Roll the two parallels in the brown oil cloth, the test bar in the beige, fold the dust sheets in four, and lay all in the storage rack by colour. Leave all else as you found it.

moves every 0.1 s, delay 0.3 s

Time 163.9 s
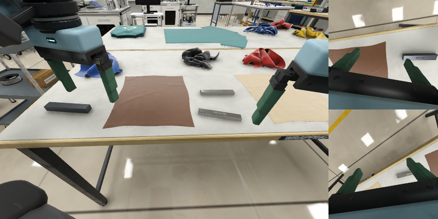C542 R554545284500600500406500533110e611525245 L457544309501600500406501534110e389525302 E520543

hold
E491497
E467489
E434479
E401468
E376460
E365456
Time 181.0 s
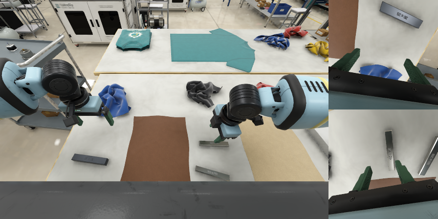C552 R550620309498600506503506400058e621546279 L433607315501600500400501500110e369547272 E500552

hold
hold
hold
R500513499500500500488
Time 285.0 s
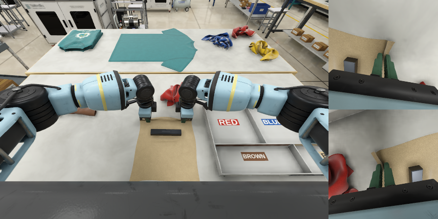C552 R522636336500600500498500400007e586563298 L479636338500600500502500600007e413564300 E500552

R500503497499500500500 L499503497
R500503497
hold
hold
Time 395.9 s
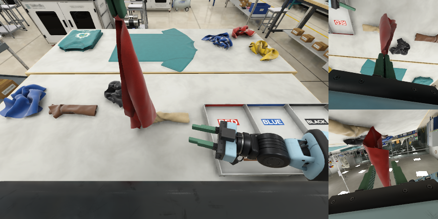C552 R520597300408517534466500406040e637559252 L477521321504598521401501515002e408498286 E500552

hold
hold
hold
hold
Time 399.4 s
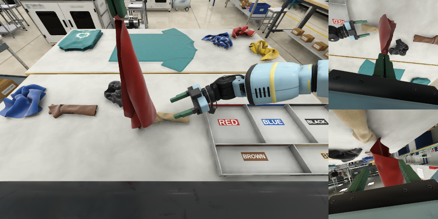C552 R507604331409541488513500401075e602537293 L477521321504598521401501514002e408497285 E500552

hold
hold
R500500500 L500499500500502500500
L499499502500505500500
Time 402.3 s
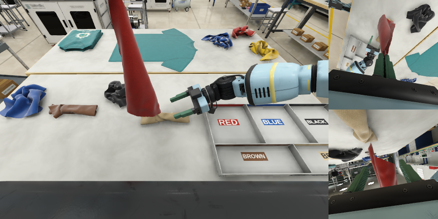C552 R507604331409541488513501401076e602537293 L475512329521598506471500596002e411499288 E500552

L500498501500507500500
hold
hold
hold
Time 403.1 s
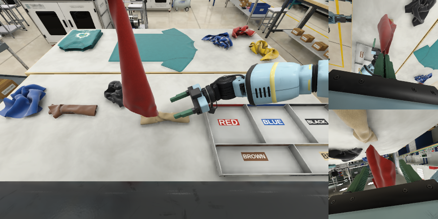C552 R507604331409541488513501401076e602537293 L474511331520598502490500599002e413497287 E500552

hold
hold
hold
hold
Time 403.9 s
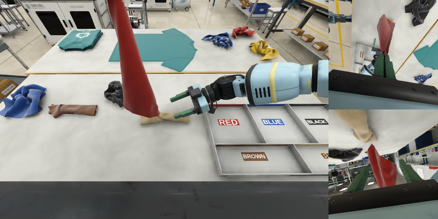C552 R507604331409541488513501401076e602537293 L474511331520598502489500599002e412497287 E500552

hold
hold
hold
hold
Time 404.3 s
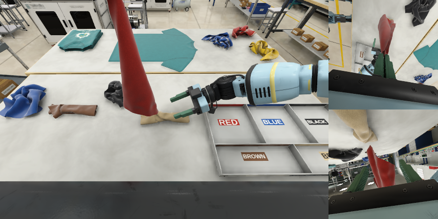C552 R507604331409541488513501401076e602537293 L474511331520598502489500599002e413497287 E500552

hold
hold
hold
hold
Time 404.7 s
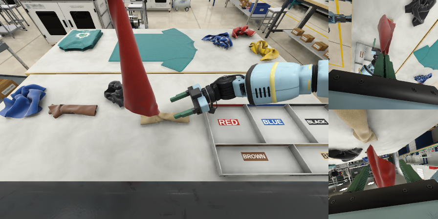C552 R507604331409541488513501401076e602537293 L474511331520598502489500599002e413497287 E500552

hold
hold
hold
hold
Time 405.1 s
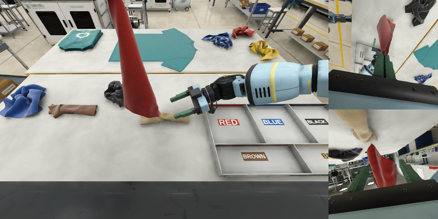C552 R507604331409541488513501401076e602537293 L474511331520598502489500599002e413497287 E500552

hold
hold
hold
hold
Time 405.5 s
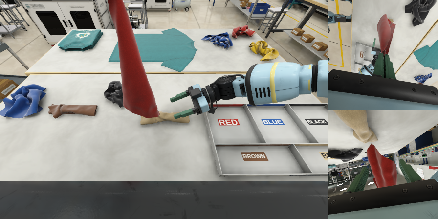C552 R507604331409541488513501401076e602537293 L474511331520598502489500599002e413497287 E500552

hold
hold
hold
hold
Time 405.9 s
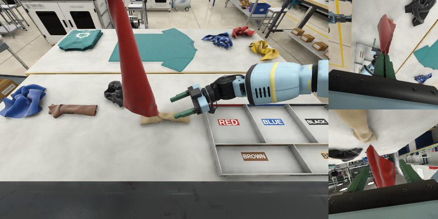C552 R507604331409541488513501401076e602537293 L474511331520598502489500599002e413497287 E500552

hold
hold
hold
hold
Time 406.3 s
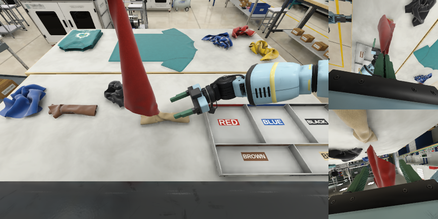C552 R507604331409541488513501401076e602537293 L474511331520598502489500599002e413497287 E500552

R495502501500500500505
R489503501500501500500
R482505501
R476507501500502500504
R474508502500503500500
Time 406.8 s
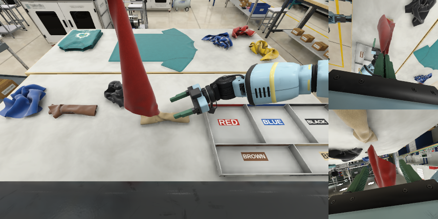C552 R505605331409541488513501401081e600538294 L474511331520598502489500599002e412497287 E500552

R474508501500502500503
R475508502500502500500
R475507503500502500500
R480507502500502500500
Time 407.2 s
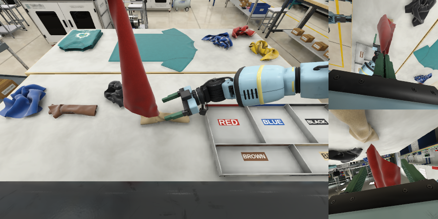C552 R495607332409541491510501401088e594542297 L474511331520598502489500599002e413497287 E500552

R486505501
R493503500500501500500 L500499500
R498501500500501500505
L500500500
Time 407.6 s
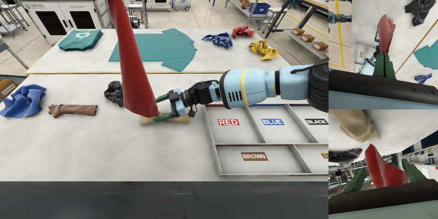C552 R486611333409541493507500400088e588545300 L474511331520598502489500599002e413497287 E500552

hold
R500500500500500500497
hold
hold
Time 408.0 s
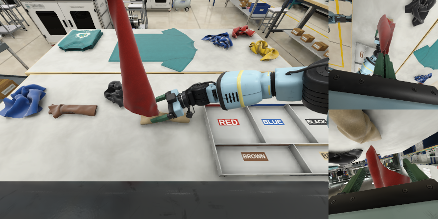C552 R484611333409541494507500400093e588546300 L474510331520598502489500599002e413497287 E500552

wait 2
R500500500500500500492
hold
R499499501500500500482
hold
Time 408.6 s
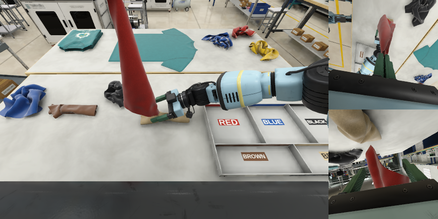C552 R484611333409541494507500400084e588546300 L474510331520598502489500599002e413497287 E500552

R498499500500500500477
R498499500
R498499500500500500476
R499499500
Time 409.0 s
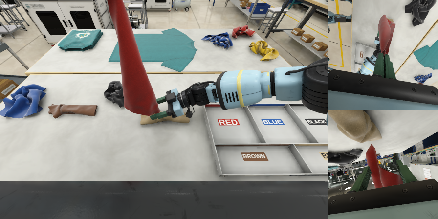C552 R484611333409541494507500400058e587546300 L474510331520598502489500599002e413497287 E500552

R498499500500500500490
R498499500500500500490
R499500500500500500490
R499500500500500500492
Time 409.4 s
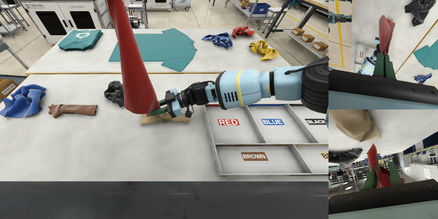C552 R483610333409541494507500400022e587545300 L474510331520598502489500599002e413497287 E500552

R499500500500500500494
hold
hold
hold
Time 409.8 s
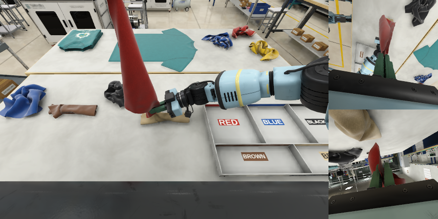C552 R483610333409541494507500400003e586545300 L474510331520598502489500599002e413497287 E500552

hold
hold
hold
hold
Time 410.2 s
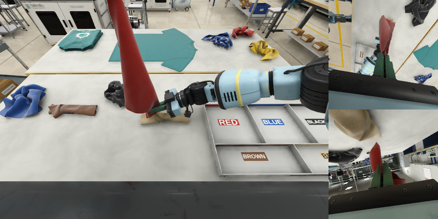C552 R483610333409541494506500400003e586545300 L474510331520598502489500599002e413497287 E500552

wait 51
B500501500
B498505500
B496511500
B494517500
B492522500
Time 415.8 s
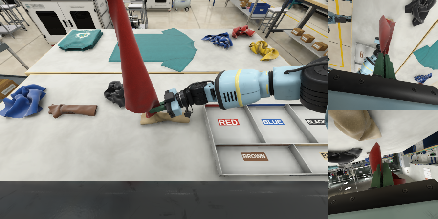C552 R482610333409541494507500400003e586545300 L474510331520598502489500599002e412497287 E500552

B491526501
B490530501
B489533500
B488535500
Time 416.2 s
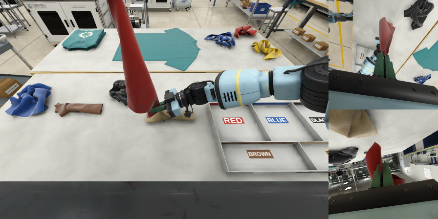C552 R482610333409541494507500400003e586545300 L474510331520598502489500599002e412497287 E500552

B488535500
B488535500
B488535500
B488533501
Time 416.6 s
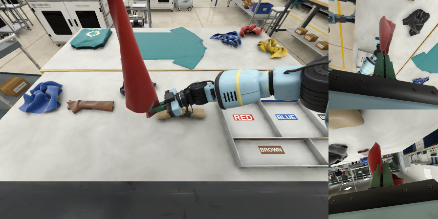C552 R483610333409541494507500400003e586545300 L474510331521598502489500599002e413497287 E500552

B489530501
B491526500
B492522500
B494517500
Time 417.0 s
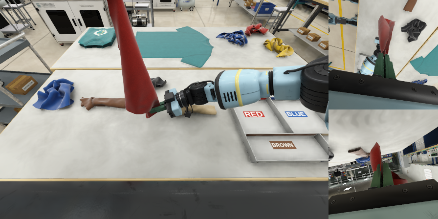C552 R483610333409541494506500400003e587545300 L474510331521598502489500599002e413497287 E500552

B496512500
B498507500
hold
hold
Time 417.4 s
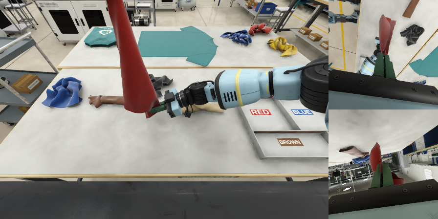C552 R483610333409541494506500400003e587545300 L474510331521598502489500599002e413497287 E500552

hold
hold
hold
hold
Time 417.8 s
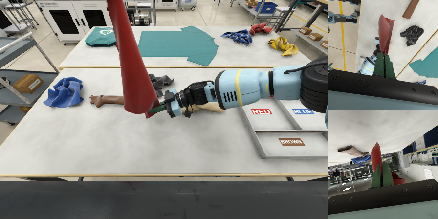C552 R482610333409541494507500400003e586545300 L474510331520598502489500599002e412497287 E500552

hold
R502500500 L500500500
R508499501500500498500 L496501501
R515497502500500496500 L491502502500501499500
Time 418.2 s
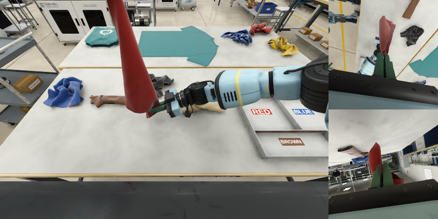C552 R483610333409541494506500400003e586545300 L474510331521598502489500599002e413497287 E500552

R526495504501501493500 L485505505
R534494505501501491500 L480508507500502499500
R537491504500501490500 L479511506500502499500
R537489503500501489500 L479513505500502498500
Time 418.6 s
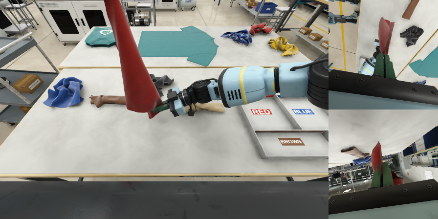C552 R489609334411546495506501400003e589540299 L470512332521598502490500600002e410499287 E500552

R536487503501500489500e511468489 L479514505
R535486504501500489500e513475488 L479514506500501499500
R535484504500501489500e512475487 L481516506500501499500
R534481504500501489500e512475486 L482520506500502499500
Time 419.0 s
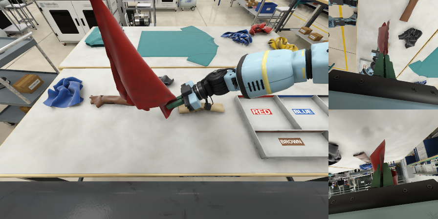C552 R505604336419559497505501400003e595526295 L461517334524597501493501600002e402504287 E500552

R533479504500500488500e510477486 L483522506500502499500
R531476505500500488500e509479486 L485522506500501498500
R529474506500501488500e507479486 L487523506500501498500
R528474507500501488500e506482487 L489526505500501499500
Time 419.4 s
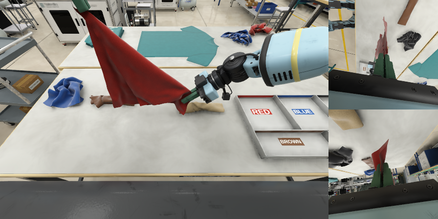C552 R520597337430572498503500400003e600515289 L453525337525597501495501600002e394510286 E500552

R526473507500501489500e505484488 L492527505500502499500
R524472505500501489500e505487489 L494530506500502499500
R522469505501501488500e503487490 L497532507500501498500
R520469505500500488500e501489492 L499534508500501498500
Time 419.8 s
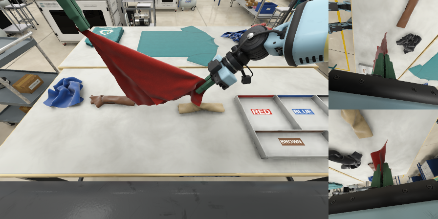C552 R533585340444583499502500400003e604507283 L448536339528596500497501600002e389516286 E500552

R518467506500500488500e499492495 L501534509
R516468506500501488500e498493497 L502535508500502499500e496514502
R512475504500501490500e498496499 L502528506
R508481503500501494500e499499500 L501517504501501499500
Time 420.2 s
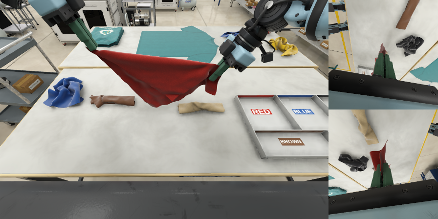C552 R542571342459591500501500400003e604502279 L448551343530595500499501600002e386524286 E500552

R504492501499500497500e500502501
L500503500
R500499500
R501502500500500500500
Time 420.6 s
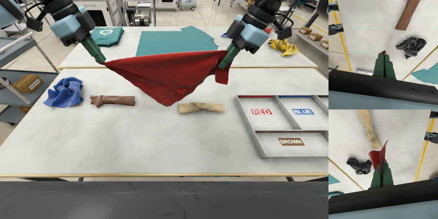C552 R546563343469595500500500400003e604502279 L448560345531595499501501600002e385528287 E500552

hold
R500500500
hold
hold
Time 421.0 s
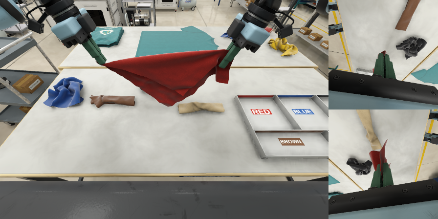C552 R546563344469595500500500400003e604502279 L449560345531595500501500600002e385528286 E500552

hold
hold
hold
hold
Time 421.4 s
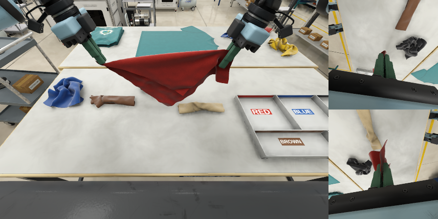C552 R546563344469595500500500400003e604502279 L448560345531595500500500600002e385528286 E500552

hold
hold
hold
hold
hold
